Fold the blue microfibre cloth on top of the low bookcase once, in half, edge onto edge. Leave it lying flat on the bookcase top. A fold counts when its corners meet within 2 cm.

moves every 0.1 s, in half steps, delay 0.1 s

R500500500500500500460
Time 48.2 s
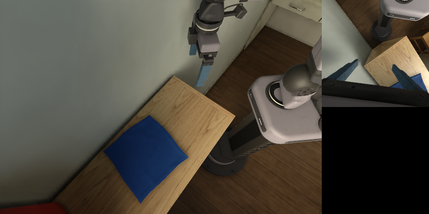C564 R529626347500600500509500400128e604551335

R493502484500508500460
R482506459500522500460
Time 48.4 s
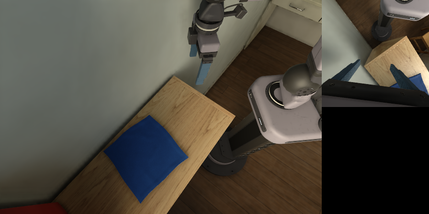C564 R528626346500600500506500400088e604551335

R473510443500530500460
R471512441500534500460
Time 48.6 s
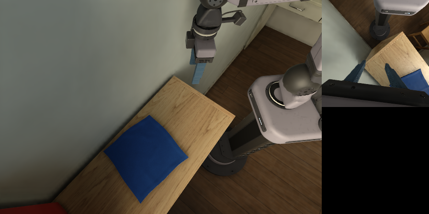C564 R526627340500600500495500400048e601551334

R471512443500534500476
R473514443498534500500
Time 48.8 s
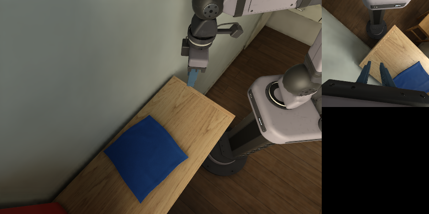C564 R522629332500600501479501402024e598552333

R473516441498534502500
R473516441500534502500
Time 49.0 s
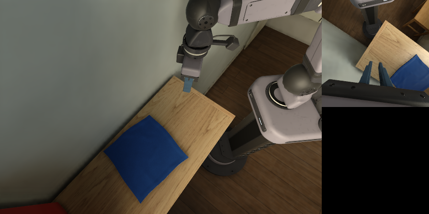C564 R519631325500600500466500406024e595553332

R473518443500534500500
R473520443498534500500
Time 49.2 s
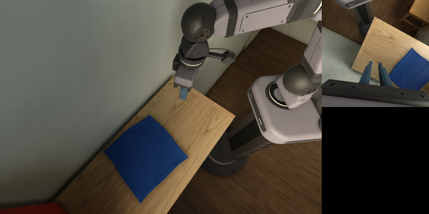C564 R516632321500600501457501410024e591554330

R475520444498534502500
R479520445500534502500
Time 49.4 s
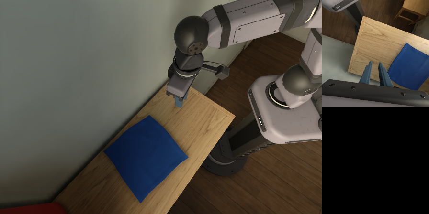C564 R513635315500600500445500416024e588556328

R479522445500534500500
R477526444500534500500
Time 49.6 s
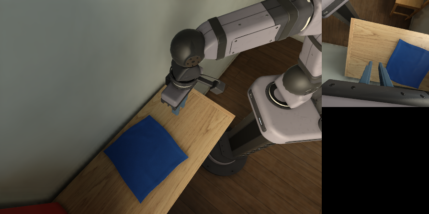C564 R511637308500600501435501424024e584558325

R476528448498526502500
R479526453498518502500
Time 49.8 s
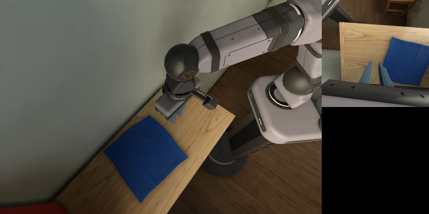C564 R508640303500600500427500431024e581560323

R485520462
R489516475500502500500
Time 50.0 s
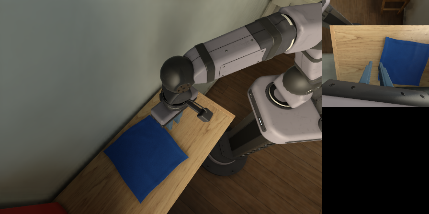C564 R507642298500600500424500434024e578562321

R493510486
hold
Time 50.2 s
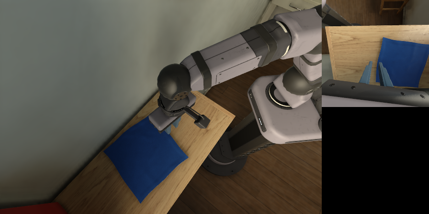C564 R506644297500600500424501435024e577563320

hold
R500500500
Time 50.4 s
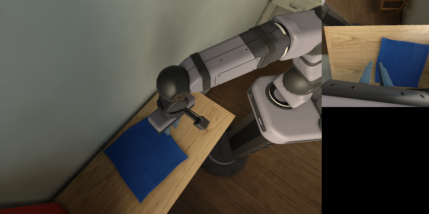C564 R506644296500600500424500434024e577563320

hold
R498504500
R495518495
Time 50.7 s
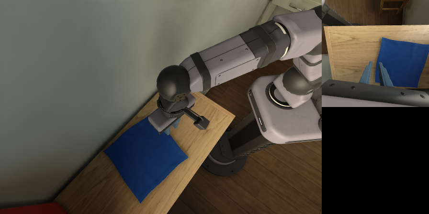C564 R505644296500600500424500434024e577563320

R493534493
R495540495
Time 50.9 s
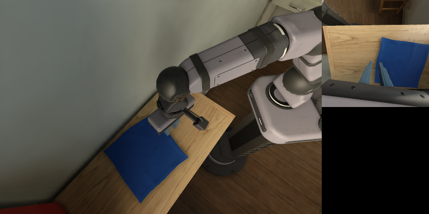C564 R505646296500600500425500434024e576564319

R496536499
R500528500
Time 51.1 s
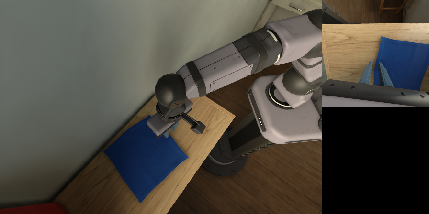C564 R504651295500600500425501434024e575565319

R500520500
hold
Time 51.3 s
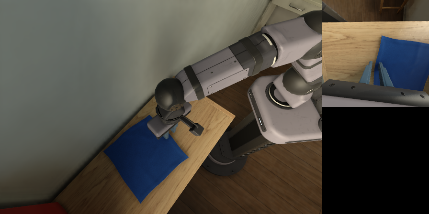C564 R504653295500600500425500434024e574565319

hold
R500504498500498500497
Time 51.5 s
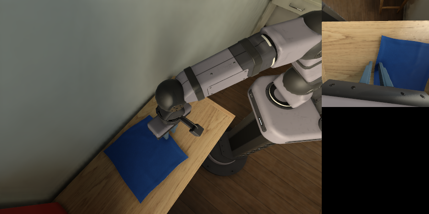C564 R504654295500600500425500434024e574565319

hold
R500504500500500500497
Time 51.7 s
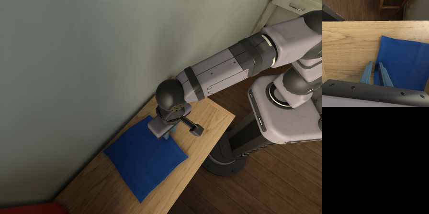C564 R504654295500600500425500434021e575565319

hold
R502504500500500498497
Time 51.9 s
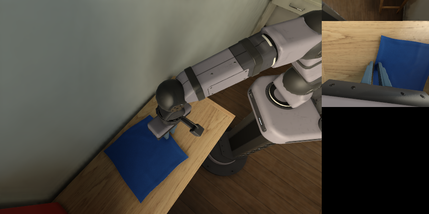C564 R504654295499600500425499434018e575565319

hold
R502504500500500498497
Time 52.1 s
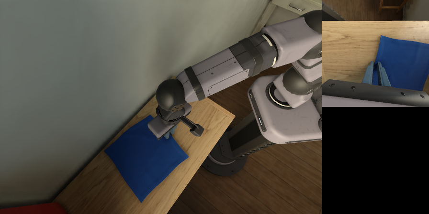C564 R504654295500600500425499434015e574565319

hold
R502504502500500498497
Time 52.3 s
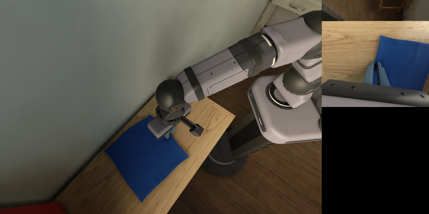C564 R504654295500600500425499434013e574565319

hold
R502504502502500500497
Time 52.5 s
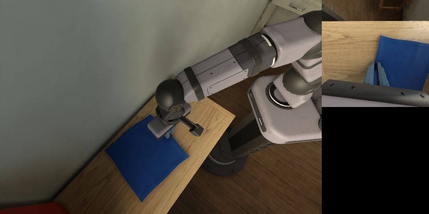C564 R504654295500600499425499434010e574565319

hold
R502506500
